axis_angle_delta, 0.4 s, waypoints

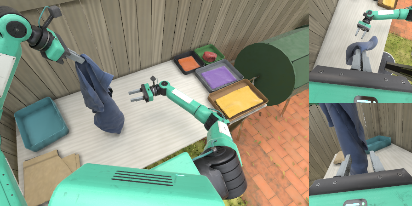R 640 -166 251, 14 99 -1, 99 -14 -9, 47. L 612 7 636, 9 -54 -84, -99 -16 0, 3. Base. Camera 85 -33 1067, 47 -25 -85, -43 -90 2

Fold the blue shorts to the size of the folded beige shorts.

right position: 0.0 -2.7 1.7; rotation: 0.14 0.99 0.03 15.8; gripper: 5.5
left position: 0.5 0.4 0.0; rotation: 0.05 0.01 1.00 3.4; gripper: 0.0
base: 0.0 0.0 0.0
